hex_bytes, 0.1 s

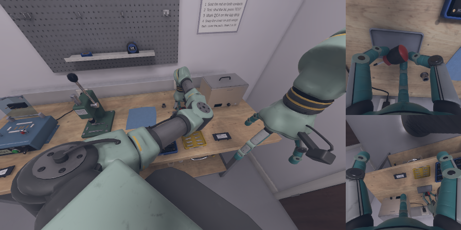R 250 300 173, 0 100 0, -83 0 56, 142, tips 0 -82 147, 71 41 147, -71 41 147. L 49 529 573, 0 100 0, -69 0 -72, 29, tips 0 19 146, 36 -21 146, -6 -3 146. Camera 597, 0 72 70, 100 0 0

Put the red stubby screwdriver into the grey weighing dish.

800800800800800800000800800800800800800800800800800800800800800800E73800800800800800800800800800
